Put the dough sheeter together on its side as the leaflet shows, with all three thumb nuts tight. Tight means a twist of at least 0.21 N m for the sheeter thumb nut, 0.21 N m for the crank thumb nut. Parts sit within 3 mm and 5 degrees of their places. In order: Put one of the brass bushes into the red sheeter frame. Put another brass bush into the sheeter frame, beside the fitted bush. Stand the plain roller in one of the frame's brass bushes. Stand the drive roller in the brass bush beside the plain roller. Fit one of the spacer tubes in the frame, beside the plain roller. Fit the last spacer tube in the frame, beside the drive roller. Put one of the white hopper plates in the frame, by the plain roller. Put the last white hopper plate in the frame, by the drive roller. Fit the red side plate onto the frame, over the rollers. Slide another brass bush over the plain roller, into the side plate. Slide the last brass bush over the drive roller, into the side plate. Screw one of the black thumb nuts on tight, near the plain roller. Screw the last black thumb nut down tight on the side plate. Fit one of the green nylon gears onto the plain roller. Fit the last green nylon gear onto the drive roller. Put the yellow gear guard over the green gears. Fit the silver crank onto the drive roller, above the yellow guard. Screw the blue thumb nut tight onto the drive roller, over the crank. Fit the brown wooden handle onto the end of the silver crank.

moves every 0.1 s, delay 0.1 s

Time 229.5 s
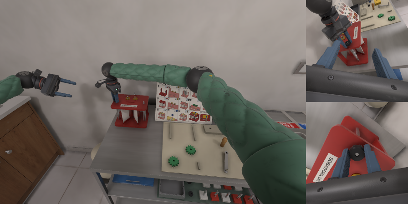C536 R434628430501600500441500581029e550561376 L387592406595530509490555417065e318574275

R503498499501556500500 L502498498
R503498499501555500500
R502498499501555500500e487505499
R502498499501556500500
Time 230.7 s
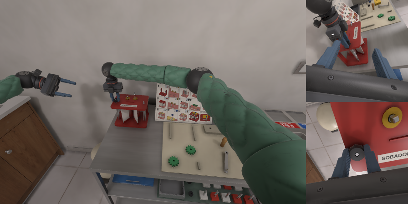C536 R434628431501600500598499483028e550562376 L387592405595530509490555417065e318573274

R502497499501556500500
R502497499501556501500e489506499
R502497499501554501500
R501497499501555500500
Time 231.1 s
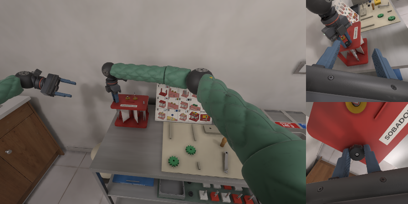C536 R434629431501600500556499417028e550563376 L387592405595530509490555417065e318574274

R501497499501548500515e489505498
R501497499501511500513
R501497499501472500500
R501498498500450500500e488502499
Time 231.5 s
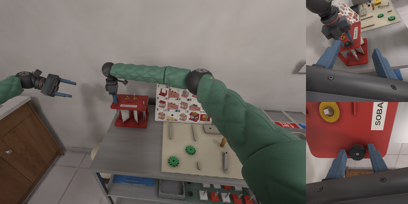C536 R434628431501600500521500402043e550564376 L387592405595530509490555417065e317574274

R501499498500444500500
R501498499500444500500
R501499499500445500500e488503499
R502498499500444500500
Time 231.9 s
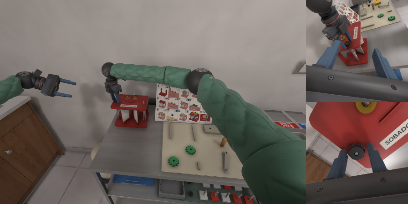C536 R434628430501600500584500446041e550564376 L387592406595530509490555417065e317574274

R502497499500446500500e487501500
R502499499499445499500
R501498500500446499500
R501499499500444500500e488504499
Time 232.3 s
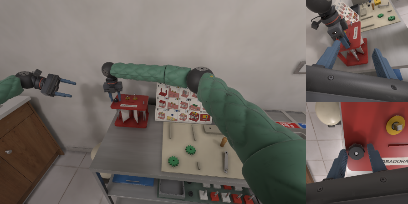C536 R434628431501600500597499522041e550562376 L387592406595530509490555417065e317574274

R501498498499446500500
R501498499499445500500e487500499
R501499499500446500500
R502498499500445500500
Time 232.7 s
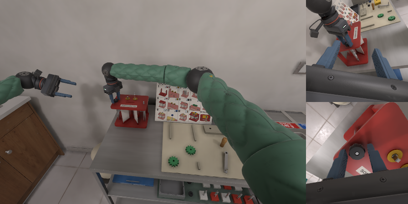C536 R434628431501600500553499585041e550561376 L387592406595530509490555417065e317573274

R502497499500445499500e487504499
R502498499500446499500
R501498499500445500500e488502499
R501499499500445500500
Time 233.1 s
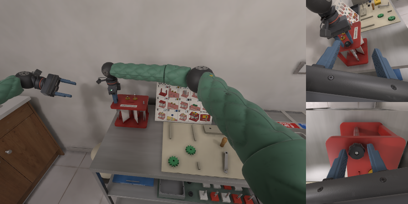C536 R434628430501600501476500597041e550561376 L387592406595530509490555417065e317574274

R501498500500445500500
R501499499499445500500e486506499
R502498498499445500500
R502498498500445500500e487502500
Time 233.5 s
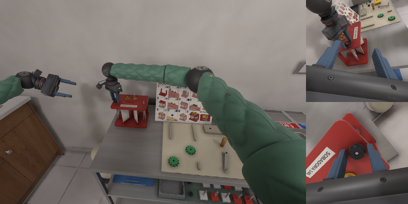C536 R434629431501600500414500552041e550562376 L387592406595530509490555417065e317574274

R502499498500445500500
R501497499500446500500
R501498500500446500500e487504499
R501499499500446500500
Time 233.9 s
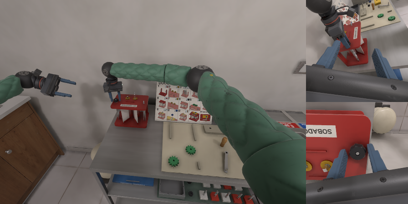C536 R434628431501600500403501475041e550561376 L387592406595530509490555417065e317574274

R501498499500449500500
R502499498500466500500e489505499
hold
R501498499500498500500
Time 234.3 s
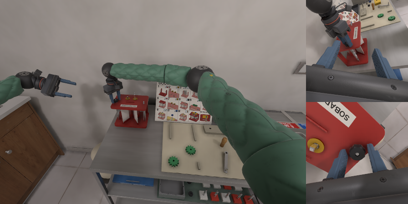C536 R435629431501600501433501425041e550561376 L387592406595530509490555417065e317574274

R501499499500500500475
hold
hold
hold
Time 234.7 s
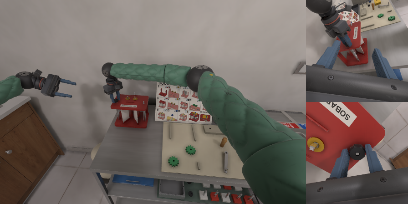C536 R434629431501600501434501425029e550560376 L387592406595530509490555417065e317574274

hold
hold
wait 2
R502498499500522500500
R502498499500544500500e487506499
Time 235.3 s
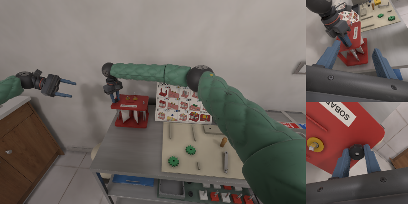C536 R434629431501600501432501427028e550560376 L387592406595530509490555417065e318574274

R502498499501555500500
R502498499501555500500e487505499
R502497499501556500500
R502497499501556500500e487505499
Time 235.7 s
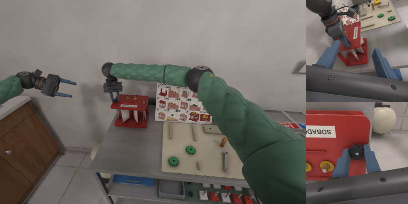C536 R434629430501600500400501494028e550561376 L387592406595530509490555417065e318574274

R502497499501556500500
R502497499501554500500e488503499
R503497499501555500500
R503497499502556500500
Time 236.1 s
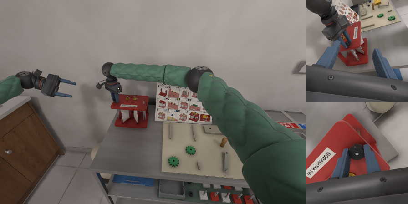C536 R434628430501600500426501568028e550561376 L387592405595530509490555417065e318573274

R503497499502555500500e489505499
R502497499501555500500
R502497499501555500500e487502499
R502497499501555500500
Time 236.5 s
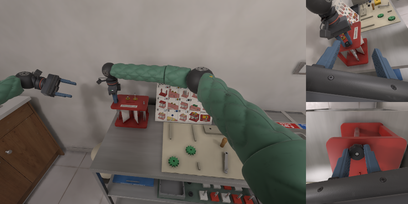C536 R434629430501600500497500600028e550562376 L387592405595530509490555417065e318574274

R502497499501554500500
R502497499502554500500e488506499
R503497499502555500500
R503497499501555500500e488505499
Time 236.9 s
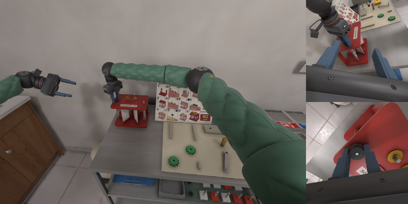C536 R434628430500600500569500573028e550562376 L387592405595530509490555417065e318574274

R503497499501555500500
R502497499501556500500e487504499
R502497499500556500500
R502497499501555500500e487503499
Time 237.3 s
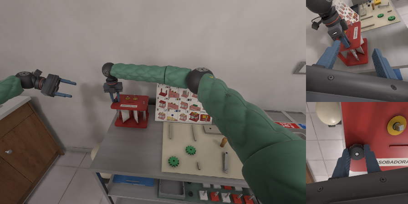C536 R434629430500600500600500502028e551563376 L387592405595530509490555417065e318574274

R502497499501555500500
R502497499501555500500
R502497499501555500500e486507499
R502497499501553500500
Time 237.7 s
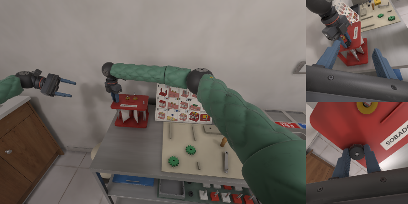C536 R434628430501600500572500431028e550563376 L387592405595530509490555417065e318574274

R502498498500483500500
hold
hold
hold
